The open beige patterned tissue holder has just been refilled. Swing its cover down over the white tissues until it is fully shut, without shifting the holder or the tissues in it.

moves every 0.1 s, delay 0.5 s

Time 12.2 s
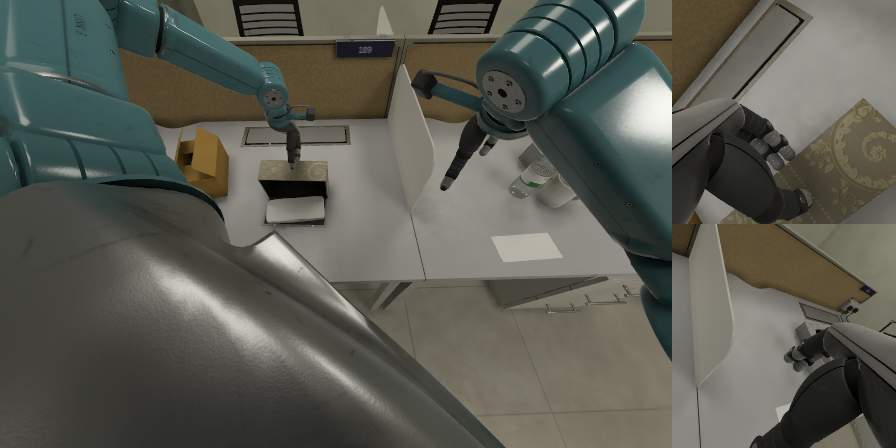C559 R555569321500600500568500573096t515488623i521606624m504606625e585550255 L469620376498591458498458409033t515477624i521429625m504429625e421522340

L499499493505500500500
L499500493506500500500
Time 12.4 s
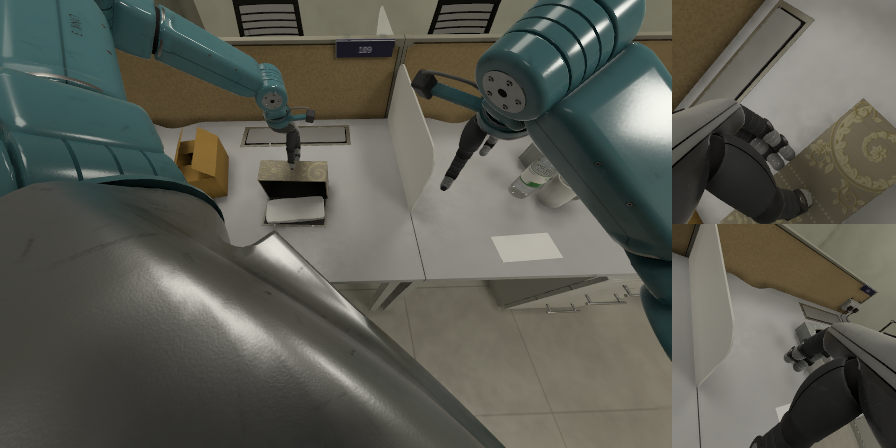C559 R555569321500600500568500573096t515488623i521606624m504606625e585550255 L469620375498592460498460408033t515477624i521429625m504429625e420522340

L500499492506500500500
L500499491507500500500
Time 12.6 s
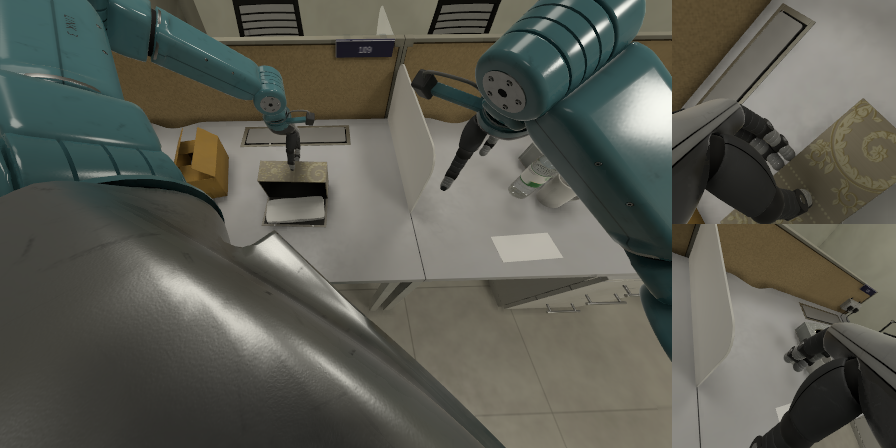C559 R555569321500600500568500573096t515488623i521606624m504606625e585550255 L469620374498593464498463407033t515477624i521429625m504429625e419522339

L500499491507500500500
L500499492507500500500
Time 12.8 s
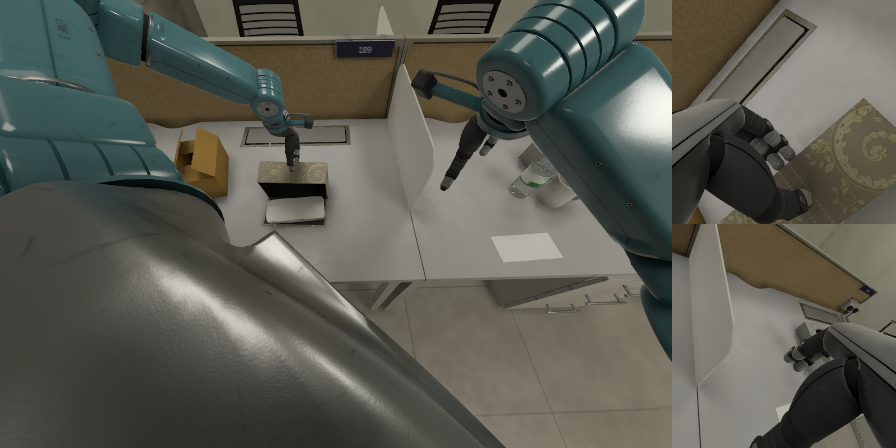C559 R555569321500600500568500573096t515488623i521606624m504606625e585550255 L469619373499594467498467406033t515477624i521429625m504429625e416523338

L500499492507500500500
L501500491507500500500
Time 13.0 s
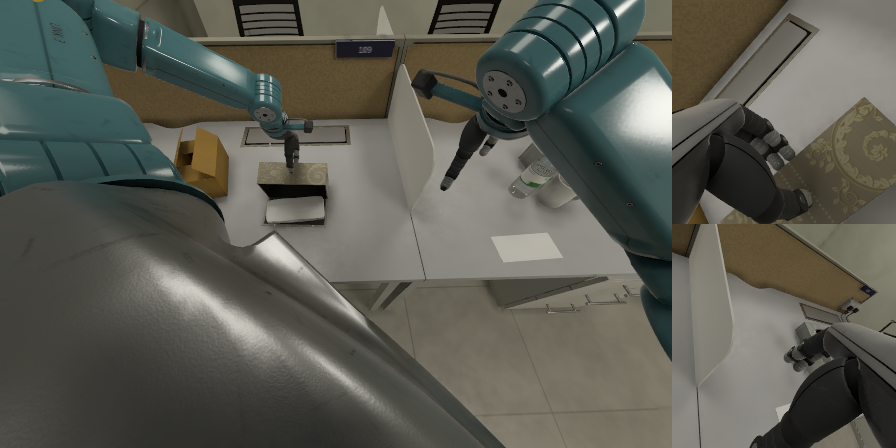C559 R555569321500600500568500573096t515488623i521606624m504606625e585550255 L469619372499596472498472404033t515477624i521429625m504429625e414524337

L500501491508500500500
L499501491508500500500
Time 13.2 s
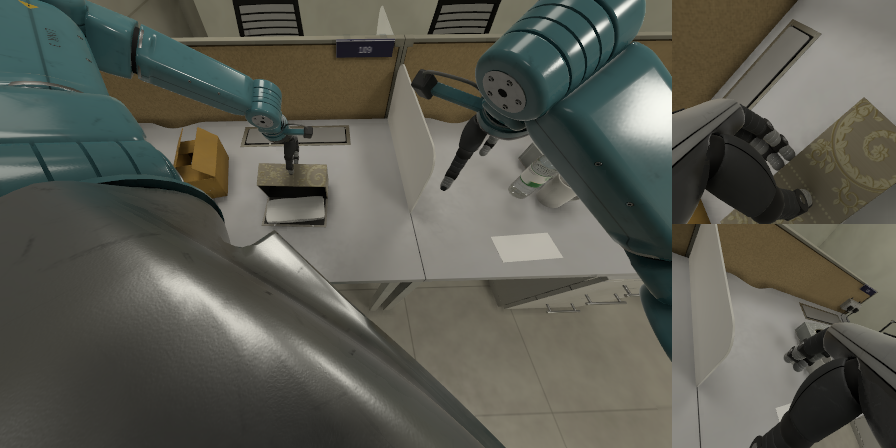C559 R555569321500600500568500573096t515488623i521606624m504606625e585550255 L469619370499597477498477403033t515477624i521429625m504429625e412525335

L499500490508501500500
L500501490508501500500
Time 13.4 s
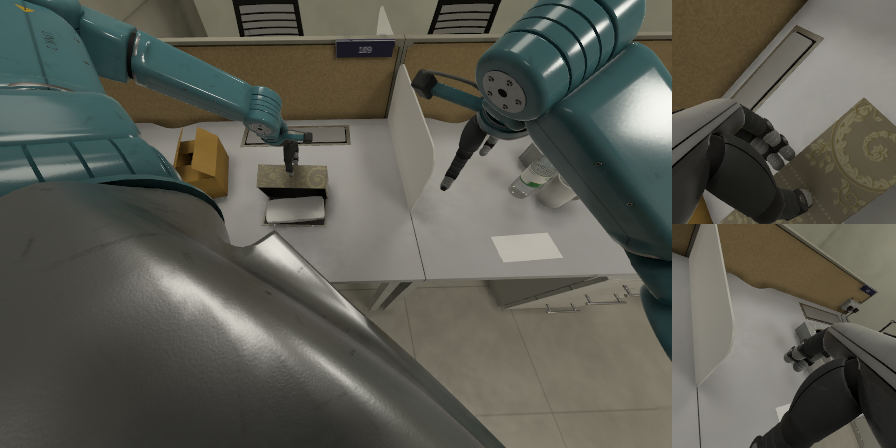C559 R555569321500600500568500573096t515488623i521606624m504606625e585550255 L469619369499598482498482402033t515477624i521429625m504429625e411526334

L500501490508500499500
L499501491507500499500
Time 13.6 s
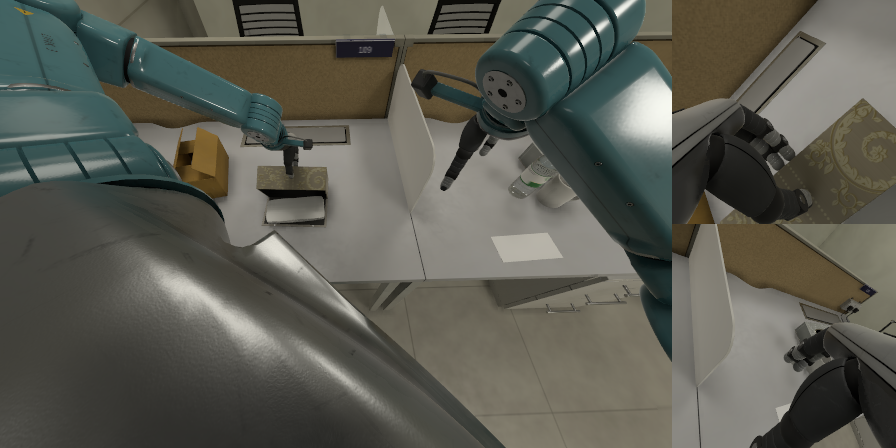C559 R555569321500600500568500573096t515488623i521606624m504606625e585550255 L469619367499599488498488401033t515477624i521429625m504429625e410526334

L500502491507500500500
L500502491507500500500
